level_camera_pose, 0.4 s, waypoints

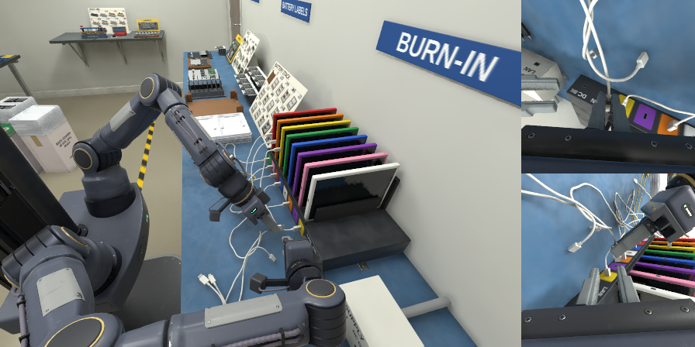R 71 500 327, -11 54 84, -7 -84 53, 24. L 46 525 404, 63 75 -18, -22 40 89, 7. Base. Camera 607, 1 64 77, 100 -1 0
R518625332489554584493416553024 L511631351563575482478540589007 B500500500

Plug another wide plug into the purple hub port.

R516622326506560580504420560028 L518631366558581505476511596004
